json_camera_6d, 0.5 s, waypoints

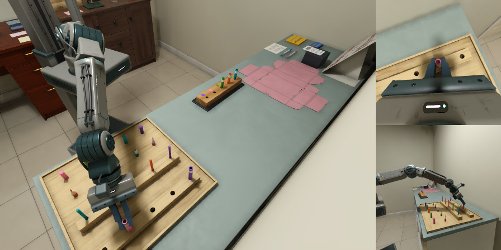R -168 261 523, 25 94 22, -90 31 -31, 12. Camera 657, 2 -68 -73
{"arm": {"position": [-0.168, 0.261, 0.523], "rotation": [0.361, 0.124, -0.924, -0.898, 0.312, -0.309], "gripper": 0.012}}

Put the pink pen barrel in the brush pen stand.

{"arm": {"position": [-0.166, 0.229, 0.495], "rotation": [0.361, 0.123, -0.924, -0.898, 0.314, -0.309], "gripper": 0.000}}
